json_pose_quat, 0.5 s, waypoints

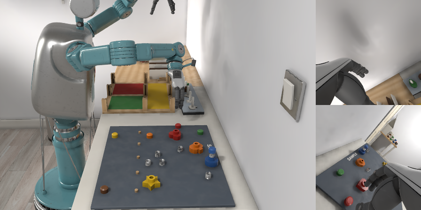R 488 -462 118, -1 -2 -100, -23 -97 2, 41, tips 15 19 124, 21 75 126, 4 75 125. L 561 81 414, 0 0 -100, -100 0 0, 96, tips 15 12 123, 21 -106 124, 4 -106 125. Base. Camera 103 -1614 652, 23 88 -41, 97 -25 0
{"right": {"position": [0.488, -0.462, 0.118], "rotation": [0.012, 0.993, -0.118, -0.002], "gripper": 0.041, "thumb": [0.015, 0.019, 0.124], "index": [0.021, 0.075, 0.126], "middle": [0.004, 0.075, 0.125]}, "left": {"position": [0.561, 0.081, 0.414], "rotation": [0.000, 0.707, -0.707, 0.000], "gripper": 0.096, "thumb": [0.015, 0.012, 0.123], "index": [0.021, -0.106, 0.124], "middle": [0.004, -0.106, 0.125]}, "base": [0.000, 0.000, 0.000]}

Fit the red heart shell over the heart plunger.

{"right": {"position": [0.457, -0.526, 0.105], "rotation": [0.017, 0.988, -0.151, -0.003], "thumb": [0.015, 0.019, 0.125], "index": [0.021, 0.075, 0.125]}, "left": {"position": [0.562, 0.081, 0.413]}}
